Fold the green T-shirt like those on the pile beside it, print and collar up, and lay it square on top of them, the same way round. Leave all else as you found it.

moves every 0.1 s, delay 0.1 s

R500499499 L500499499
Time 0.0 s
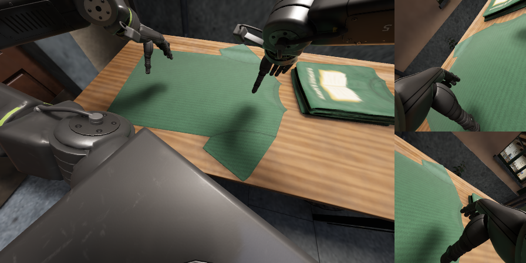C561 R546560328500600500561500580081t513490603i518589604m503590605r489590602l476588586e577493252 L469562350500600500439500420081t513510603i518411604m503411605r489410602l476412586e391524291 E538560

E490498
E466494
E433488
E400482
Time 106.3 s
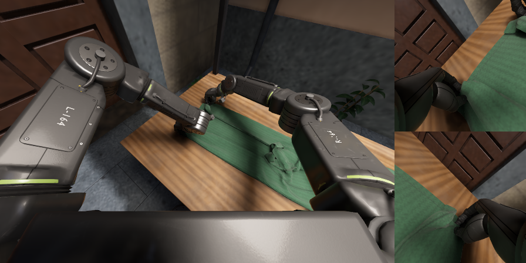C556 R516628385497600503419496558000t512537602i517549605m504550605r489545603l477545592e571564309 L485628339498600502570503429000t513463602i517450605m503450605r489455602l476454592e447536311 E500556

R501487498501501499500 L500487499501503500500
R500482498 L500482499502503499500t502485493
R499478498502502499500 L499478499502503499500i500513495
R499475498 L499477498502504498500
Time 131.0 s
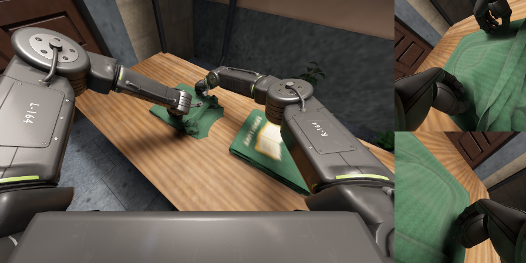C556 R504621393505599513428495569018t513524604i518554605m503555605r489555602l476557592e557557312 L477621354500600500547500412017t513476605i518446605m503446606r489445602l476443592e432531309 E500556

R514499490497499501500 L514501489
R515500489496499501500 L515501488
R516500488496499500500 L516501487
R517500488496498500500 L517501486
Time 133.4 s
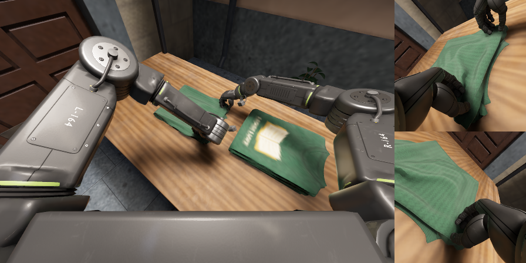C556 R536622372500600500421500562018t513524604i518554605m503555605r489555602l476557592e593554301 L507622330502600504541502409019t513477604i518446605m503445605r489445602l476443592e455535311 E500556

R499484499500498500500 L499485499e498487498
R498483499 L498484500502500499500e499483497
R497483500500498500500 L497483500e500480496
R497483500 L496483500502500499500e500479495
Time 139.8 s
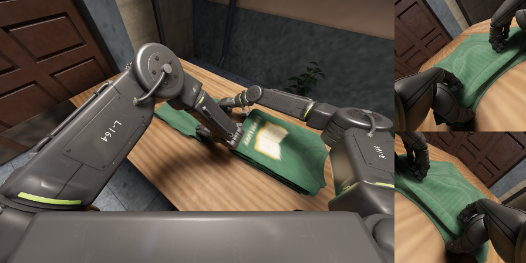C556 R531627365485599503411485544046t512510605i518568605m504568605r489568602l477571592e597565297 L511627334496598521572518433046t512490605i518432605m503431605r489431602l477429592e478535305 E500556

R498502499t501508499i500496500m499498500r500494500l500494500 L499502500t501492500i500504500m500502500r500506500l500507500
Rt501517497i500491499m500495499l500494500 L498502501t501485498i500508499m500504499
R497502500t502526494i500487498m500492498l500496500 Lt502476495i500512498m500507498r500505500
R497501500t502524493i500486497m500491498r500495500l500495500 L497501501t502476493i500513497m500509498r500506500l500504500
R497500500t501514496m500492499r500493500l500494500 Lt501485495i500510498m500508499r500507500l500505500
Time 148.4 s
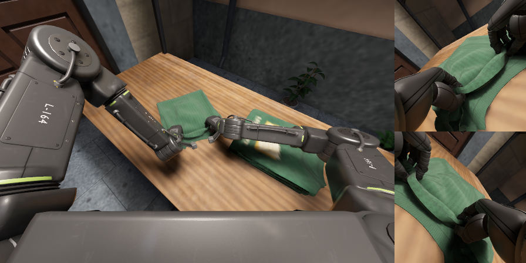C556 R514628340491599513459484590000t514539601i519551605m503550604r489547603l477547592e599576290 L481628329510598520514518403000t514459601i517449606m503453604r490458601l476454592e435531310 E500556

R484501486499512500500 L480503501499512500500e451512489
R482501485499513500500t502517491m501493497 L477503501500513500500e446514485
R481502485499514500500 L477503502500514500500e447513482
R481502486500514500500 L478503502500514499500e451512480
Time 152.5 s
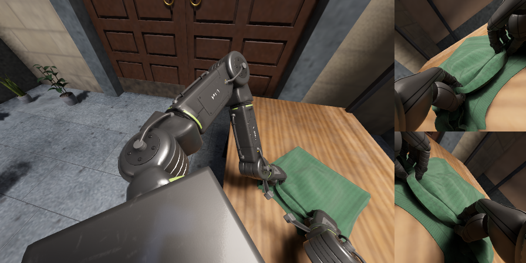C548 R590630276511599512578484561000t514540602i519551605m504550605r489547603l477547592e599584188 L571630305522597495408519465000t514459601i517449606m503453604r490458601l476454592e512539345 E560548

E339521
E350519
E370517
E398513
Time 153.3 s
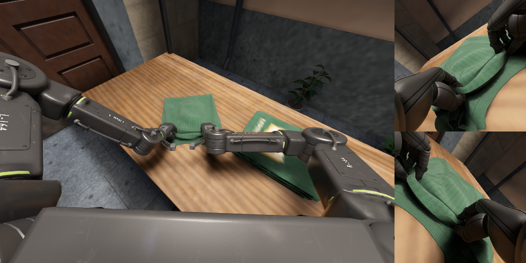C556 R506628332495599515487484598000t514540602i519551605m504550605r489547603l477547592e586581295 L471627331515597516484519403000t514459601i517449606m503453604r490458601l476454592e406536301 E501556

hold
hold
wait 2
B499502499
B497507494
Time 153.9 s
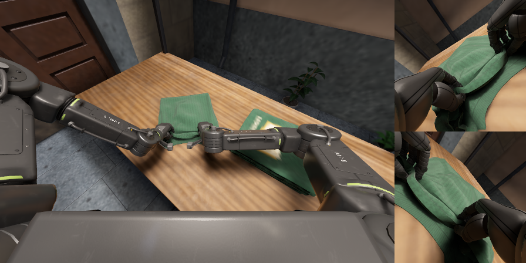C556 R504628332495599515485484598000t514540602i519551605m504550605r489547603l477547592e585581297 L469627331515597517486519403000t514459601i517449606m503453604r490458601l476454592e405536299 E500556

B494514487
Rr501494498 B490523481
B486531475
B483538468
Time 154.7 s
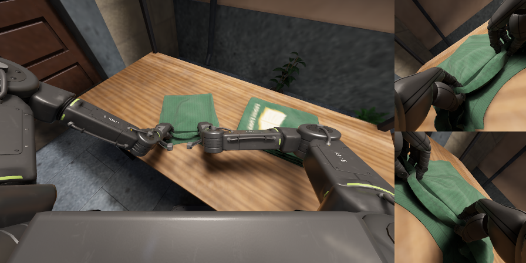C556 R504628332495599515485484598000t514540602i519551605m504549604r490544602l477547592e586581299 L469627331515597517485519403000t514459601i517449606m503453604r490456601l476454592e406536298 E500556

Lr500501500 B474564447
B473567445
B473568444
B474569443
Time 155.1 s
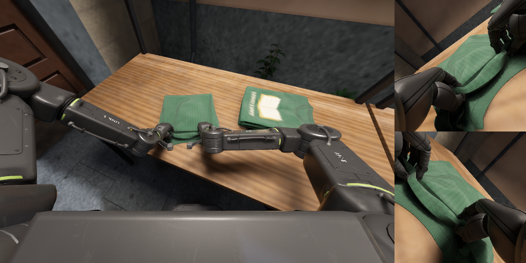C556 R504628332495599515485484598000t514540602i519551605m504549604r490544602l477547592e587581300 L469627331515597517485519403000t514459601i517449606m503453604r490456601l476454592e407536299 E500556

B474568444
B474566445
B474563448
B476560451
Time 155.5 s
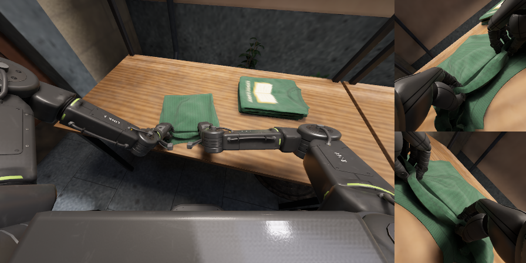C556 R504628332495599515485484598000t514540602i519551605m504549604r490544602l477547592e587581300 L469627331515597517485519403000t514459601i517449606m503453604r490456601l476454592e407536299 E500556

B478555454
B480550458
B482544464
Rr500498499 B484537470
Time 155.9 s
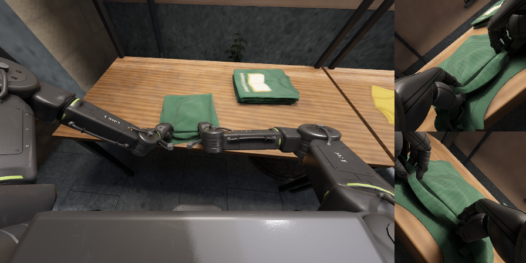C556 R504628333495599515485484598000t514540602i519551605m504549604r490544602l477547592e587581299 L469627331515597517485519403000t514459601i517449606m503453604r490456601l476454592e407536299 E500556

B487529476
B490522482
B494514488
hold
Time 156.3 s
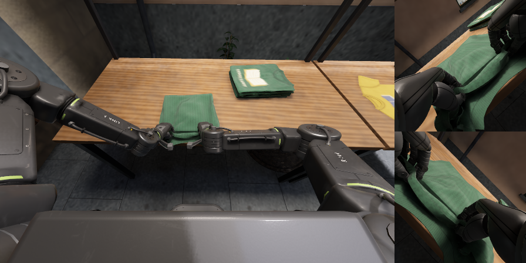C556 R504628333495599515485484598000t514540602i519551605m504549604r490544601l477547592e586581298 L469627331515597517485519403000t514459601i517449606m503453604r490456601l476454592e406536299 E500556

hold
hold
R501500499500500500500 L500499499500500500500
R500500499 L500499499
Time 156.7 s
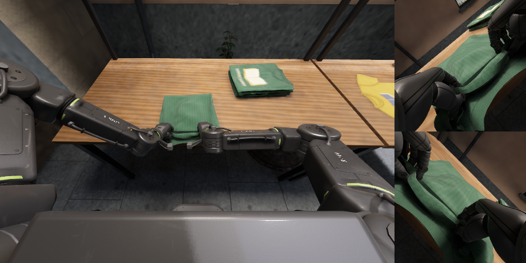C556 R504628332495599515485484598000t514540602i519551605m504549604r490544601l477547592e585581297 L469627331515597517486519403000t514459601i517449605m503453603r490456601l476454592e405536299 E500556

B496503496
B485508489
Lr500502500 B472515480
B466518476
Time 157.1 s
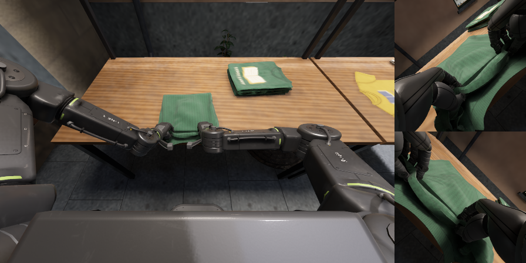C557 R504628331495599515485484598000t514540602i519551605m504549604r490544601l477547592e585581297 L469627330514598517485519403000t514459601i517449606m503453603r489456601l476454592e405536297 E500556

B470516479
B483508488
hold
Lr500499500
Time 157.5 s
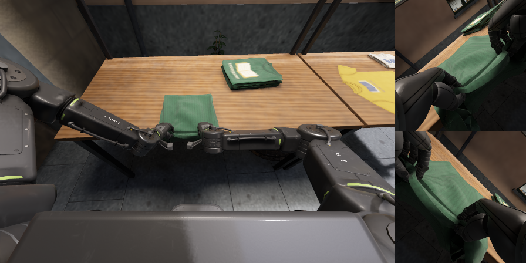C556 R505627333495599516485484598000t514540602i519551605m504549604r490543601l477547592e587581299 L469627332515597518486520403000t514459601i517449606m503453604r489458601l476454592e406537301 E500556

hold
Rm500494498 Lr500499500
Lr500499500
Lr500501500
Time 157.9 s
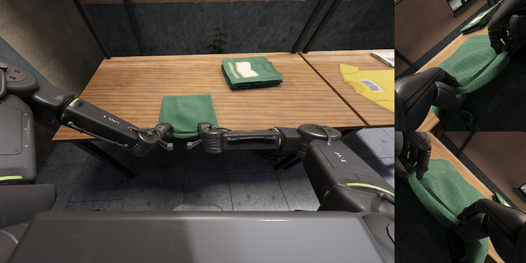C556 R504628332495599515485484598000t514540602i519551605m503549605r490542601l477547592e586581297 L469627331515597517486519403000t514459601i517449605m503453604r490458601l477454592e405536299 E500556

Ri498485494l500499500
Rm500494497
Lr500499500
R500499499
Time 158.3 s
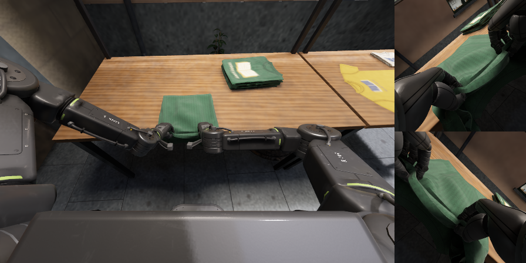C556 R504628332495599515485484598000t513540602i518551605m503548604r490542601l477546592e586581296 L469627331515597517486519403000t514459601i517449605m503453603r490459601l477454592e405536298 E500556

L500500499
Lr500501500
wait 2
Lr500499500
L500499499
R500497499t502512494i499487496m501496499r500502501l500501500e500492505 L500497499t501490495i500513495m500502499r500497501l500499500
R500494498t500501499i499493498m501499499r500505501l500504500e499483510 L500494498t500501501i500507498m500499501r500494501l500496500e495500497
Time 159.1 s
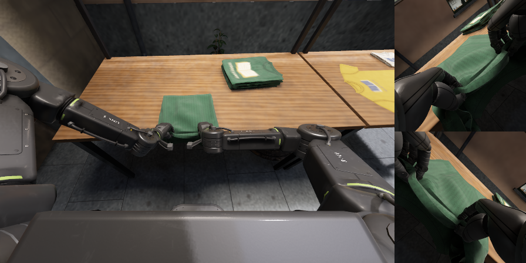C556 R504628332495599515485484598000t513540602i518551605m503548604r490542601l477546592e586581296 L469627331515597517486519403000t514459601i517449605m503453603r490458601l477454592e405536299 E500556

R500492497t499487503i500501500m501505501r500511501l499509500e499477513 L501492497t499514504i500498500m500494502r500492501l500494500e492501495
R501491496t499489503i500499500m500501501r500506501l500505500e499476512 L501491497i500501500m500497502r500493501e491503494
R501492496t500483503i500505500m500507501r500509501l500506500e499478510 L500492496t499520503i500494500m500491501r500491500l500494500e491504494
R501493496t500494501i500501500m500501500r500502500l500501500e499481508 L501493496t499506501i500499500m500499500r500497500l500498500e491504494
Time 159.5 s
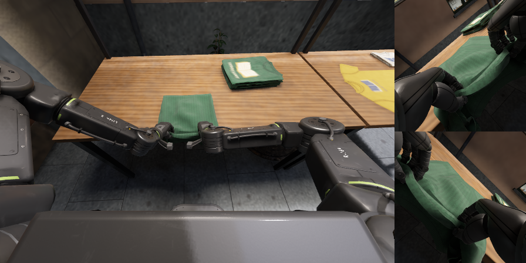C556 R504626332495599515485484598007t513532604i518551605m504551605r490550602l477552592e585575299 L469625330515597517486519403006t513468604i517449605m503449605r490451602l477449592e403536297 E500556

R501495496t500493500i500506500m500506500r500506500l500507500e498484507 L501495496t500507500i500495500m500495500r500493500l500494500e492505495
R501496496t500501500i500501500m500500499r500501500l500501500e498486506 L501496496t500499500i500499500m501500500r500498500l500497500e492506494
R501495496t500495500i500506500m500505500r500506500l500506500e498487506 L501496496t500505500i500494500m500494500r500493500l501493500e492507495
R501495496t500500499i500501500m500501500r500501500l500501500e498486506 L500495496t500501500i500499500m500499500r500499500l500498500e492506494
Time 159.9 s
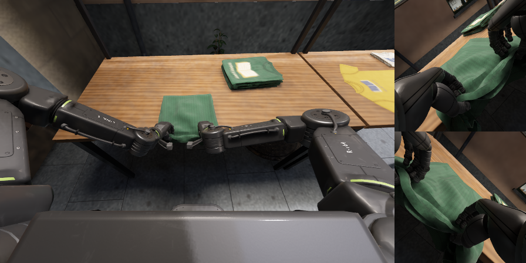C556 R504624331495599515485484598020t513523605i518555605m503555605r490555602l477557592e585570302 L469624329515597517485519403019t513477605i517445605m503445605r490444602l476444592e401538296 E500556

R501493496t500494500i500506500m500506501r500506500l500506500e498485506 L501493496t500506500i500494500m500494500r500494500l500494499e492505495
R501492496t500499500i499500500m500501500r499500500l500501500e497482506 L500492496t500501500i500499500m500499500r500500501l500499499e493504493
R501492497t500494500i500505500m500506500r500506500l500506500e498482506 L500492497t500506500i500494500m500494500r500494500l500494500e492505494
R501493498501499500500t500499500i500500499m500500499r500501500l500501500e498483505 L499493498501499501500t500501500i500500499m500499500r499500500l500499500e493505494
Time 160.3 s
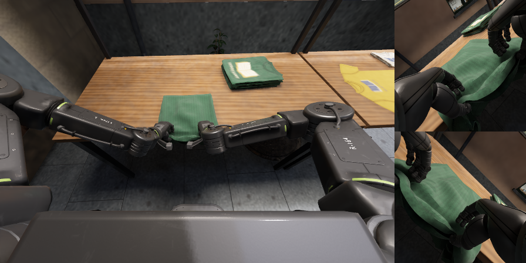C556 R504623330495599515485484598027t513520605i518559605m503559606r490560602l477561592e584566304 L469622328515597517485519403028t513481605i518440606m503441605r490440602l477439592e398539294 E500556

R501494498501498500500t500494500i500506500m500506500r500506500l500506500e499485504 L499494498502499501500t500506500i500495500m500494500r500494500l500494500e494507495
R501494498502498500500t500499500i500501500m500501500r500501500l500501500e500486504 L499494498502498501500t500501500i500499500m500499500r500499500l500499500e495508497
R502493498502498500500t500494500i500507500m500506500r500506500l500506500e501488502 L499494498503498502500t500506500i500494501m500494500r500494500l500494500e495507496
R502493498502497500500t500499500i500501500m500501500r500501500l500502500 L498494499t500501500i500499500m500500499r500499500l500497500e496508496
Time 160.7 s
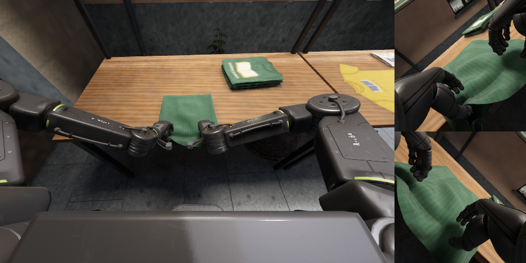C556 R505621329494599516484483597034t512516605i517563605m503563605r489564602l477565592e584561305 L469620328514597518486520403035t512485605i518437605m503436606r489436602l477434592e396541292 E500556

R503493498502497500500t500494500i500506500m500506500r500506500l500506500 L498494499503498502500t500506500i500494500m500494500r500494500l500495500e496506497
R503494498503497500500t500499500i500501500m500501500r500501500 L498494498503498502500t500501500i500500499m500500499r500499500l500496500e496507497
R504494498503497500500t500494500i500506500m500506500r500506500l500505499 L498494497503498502500t500506500i500494500m500494500r500494500l500496500e495508496
R504493498503496500500t500499500i500501500m500501500r500501500l501501500 L498493497503498503500t500501500i500499500m500499500r500499500l501499500e497509497
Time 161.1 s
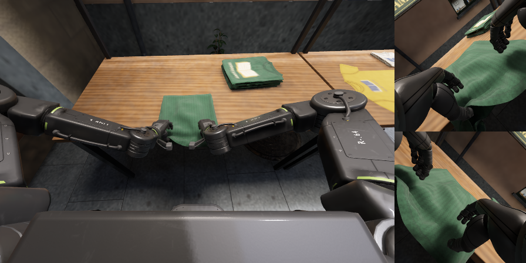C556 R505619329494598518481481596043t512512605i518567605m503567605r489568602l476571592e585558305 L468618328511597521488522403043t512489605i518433605m503433605r489432602l477429592e395543291 E500556

R505493498503496500500t500494500i500506500m500506500r500506500l500504499 L497494497504497503500t500506499i500493500m500493500r500494500l500496500
R505493497503496500500t500499500i500501500m500501500r500501500l500502500 L498493496504497503500t500501500i500499500m500499500r500499500l500499500
R506495497504496500500t500493500i500506500m500506500r500506500l500504499 L498495495504497503500t500507500i500493500m500494500r500494500l500495499
R506495497504496500500t500498500i500501500m500501500r500501500l500501500 L499495495504498503500t500501500i500499500m500499500r500499500l501500500
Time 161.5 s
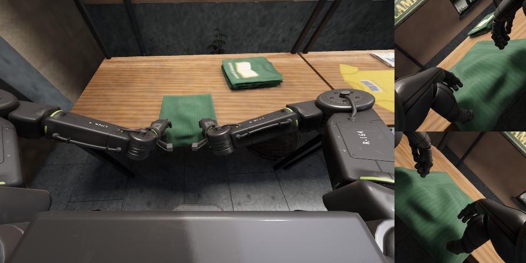C556 R506617329493597521477478595051t512508605i518571605m503571605r489572602l477574592e588557304 L467617327508597525490525404052t512493604i518428605m503428605r489428602l477425592e394546290 E500556

R506496496504496500500t500493500i500507500m500507500r500506500l500505498 L498496495504497503500t500506500i500494500m500494500r500494500l500496499
R506497496504496500500t501489500i500510500m500511500r500510500l500508497 L498497495504497503500t500510500i500490500m500490500r500490500l500493497
R505498497t501488499m500512500r500511500l500509496 L499498495t500512500i500491500m500488500r500490500l499491496e497517496
Ri500507500r500508500 Li500493500r500492500e490531487
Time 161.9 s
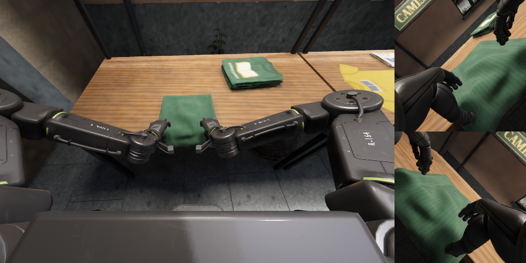C556 R508616328492596525473474593064t512501605i518578606m503578605r489578603l477579590e590557303 L466615326504596529492529405064t512499605i518422606m503423605r489422603l477421590e395547291 E500556

Ri500504500 Li500497500e485542479
R500499499500499500500t500499500i500502500 Ll500498499e485548474
L499500499501500500500e487549472
Le490549471
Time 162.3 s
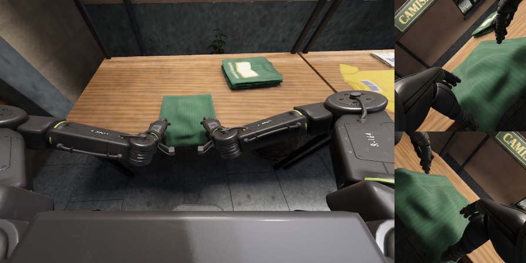C556 R509615328492596526472473592080t513493604i518586605m503585605r489586603l477584588e591557302 L467615326503595530492530405080t512507604i518414605m503414605r489414603l476416588e391557286 E500556

R501500499 Le493548470
Le497547470
Le500546469
Le504546469
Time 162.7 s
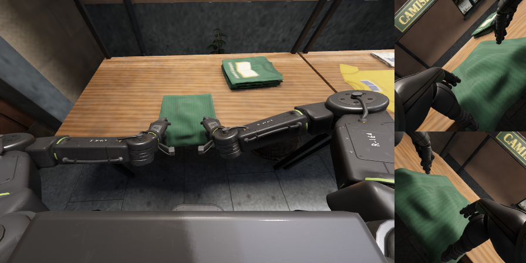C556 R509615328492596526471473592080t513493604i518586605m503586605r489586603l477584588e592556302 L467615326503595530492530405080t512507604i518415605m503414605r489414603l476415587e389571278 E500556

Le508547468
Le512548466
Le517549465
Le522549463
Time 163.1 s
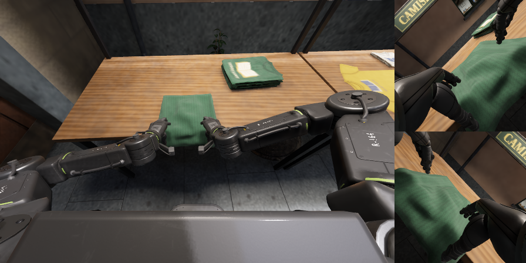C556 R509615328492596526471473592080t513493604i518586605m503586605r489586603l477584588e592556302 L467615326503595530492530405080t512507604i518415605m503414605r489414603l476415587e391586268 E500556

Le529550461
Le536551459
Le544550457
Le552549456
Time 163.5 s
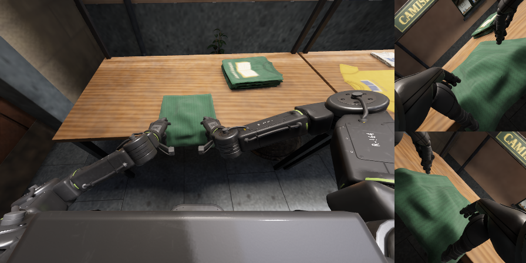C556 R509615328492596526471473592080t513493604i518586605m503586605r489586603l477584588e592556302 L467615326503595530492530405080t512507604i518415605m503414605r489414603l476415587e398601257 E500556

Le561545456
R501499498502500500500t500497499i500502499m500503500r500503499l500503498 L499500498502499501500t500502499i500497499m500497500r500497500l500498499e562538457
R503500496506500502500 L498500495506498501500e545525459
R506500492510499503500t500497499i500503499m500504500r500504500l499504498 L498500491511497500500t500503499i500497499m500497500r500496500l500497499
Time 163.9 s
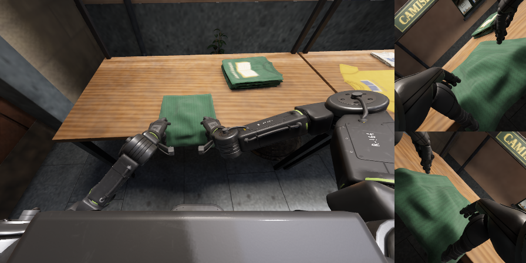C556 R509615328492596526471472592081t513493604i518586605m503586605r489586603l477584588e592556302 L466615326503595530492530405081t512507604i518414605m503414605r489414603l476414587e415615244 E500556

R508501488514499504500m500502500l499504498 L497501487515496500500
R507501483516498505500e514529483 L497501483516496500500m500499500
R509502480517499506500e523552466 L496501480517497500500
R510502478517499506500e526558457 L496501477517497500500
